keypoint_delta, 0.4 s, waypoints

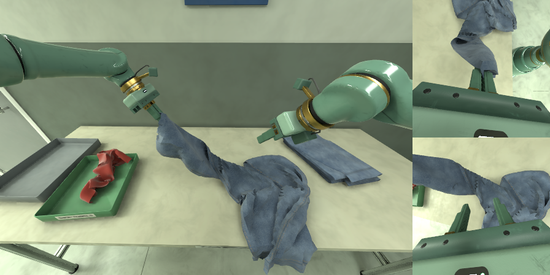R 188 247 325, -27 82 51, 93 9 35, 49. L -152 246 423, 56 82 -11, -19 0 -98, 3. Base. Head 0 37. Camera 1392, 0 60 80, 100 0 0

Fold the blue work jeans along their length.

R500500500501500500501500499 L501499498501501505499501496 B500500500 E500501
